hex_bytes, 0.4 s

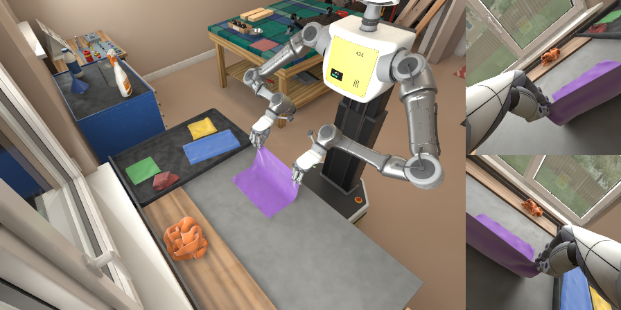R 62 922 953, -15 98 -12, -79 -19 -58, 0, tips 17 41 135, 25 52 135, 7 52 136, -11 51 131. L 211 924 737, -15 98 -12, 79 19 58, 0, tips 17 -42 135, 26 -55 136, 7 -53 137, -11 -52 132. Base. Camera 1061, -5 72 70, 100 7 0

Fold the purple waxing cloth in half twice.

7FE9F886DAA17EC7FDFFF80080080080080080080080080080080080081061886E55F807803FFF800800800800800800800800800800800800800800800
